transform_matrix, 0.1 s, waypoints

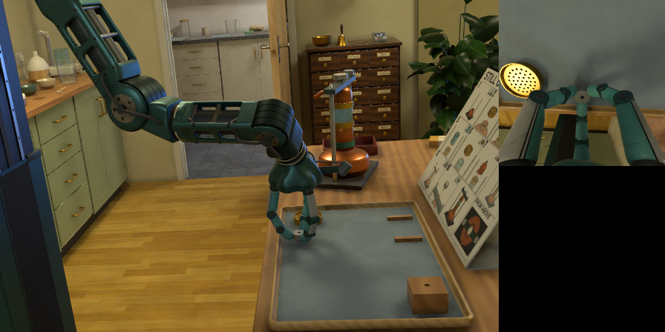R 518 -25 28, 0 0 -100, -37 -93 0, 20, tips 0 -18 152, 16 9 152, -16 9 152. Base. Camera 625 -1021 484, -18 94 -30, 98 16 -9
matrix: 0.928 -0.373 0.000 0.518 -0.373 -0.928 -0.002 -0.025 0.000 0.002 -1.000 0.028; gripper: 0.020; thumb: 0.000 -0.018 0.152; index: 0.016 0.009 0.152; middle: -0.016 0.009 0.152
base: 0.000 0.000 0.000

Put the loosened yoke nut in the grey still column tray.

matrix: 0.931 -0.365 0.002 0.518 -0.365 -0.931 -0.004 -0.026 0.003 0.003 -1.000 0.024; gripper: 0.005; thumb: 0.000 -0.009 0.148; index: 0.004 0.002 0.146; middle: -0.005 0.004 0.147
